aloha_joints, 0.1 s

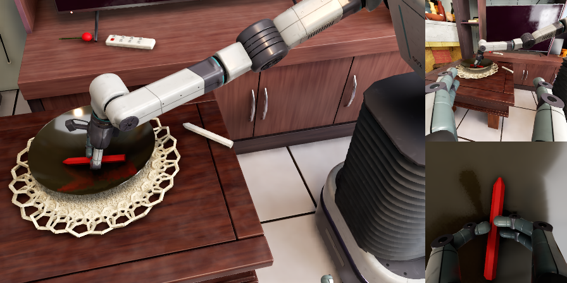R joints 89 0 -39 33 22 -66 112, 944 -201 29, 37 -5 -93, 0 -100 5, 9, tips 0 -17 130, 12 5 127, -12 13 131. L joints 34 38 23 100 123 -93 24, 630 350 247, 19 -98 -7, -98 -19 -1, 126, tips 0 75 145, 12 -74 147, -12 -74 147. Torso joints 9. Camera 783 540 815, -15 -67 -72, -98 22 0
[0.592, 0.655, 0.401, 1.749, 2.153, -1.626, 0.424, 1.00, 0.000, 0.075, 0.145, 0.012, -0.074, 0.147, -0.012, -0.074, 0.147, 1.557, 0.007, -0.687, 0.575, 0.392, -1.157, 1.953, 0.07, 0.000, -0.017, 0.130, 0.012, 0.005, 0.127, -0.012, 0.013, 0.131, 0.009]

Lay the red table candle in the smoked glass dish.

[0.594, 0.655, 0.401, 1.749, 2.153, -1.626, 0.425, 1.00, 0.000, 0.075, 0.145, 0.012, -0.074, 0.147, -0.012, -0.074, 0.147, 1.557, 0.006, -0.689, 0.570, 0.393, -1.156, 1.953, 0.00, 0.000, -0.011, 0.127, 0.012, 0.006, 0.128, -0.012, 0.004, 0.127, 0.009]
